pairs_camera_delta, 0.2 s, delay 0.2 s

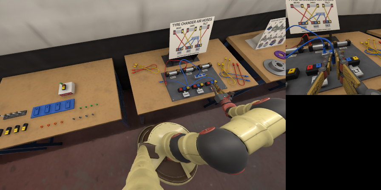R 623 -87 844, -3 -77 64, 100 -3 1, 12. Base. Camera 864, 0 -42 -91

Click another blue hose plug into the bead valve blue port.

position x=+2 y=+0 z=+18 rotation rx=+1.0 ry=-0.1 rz=-0.3 grip=-12 | base forward=+0 left=+0 turn_left=+0.0
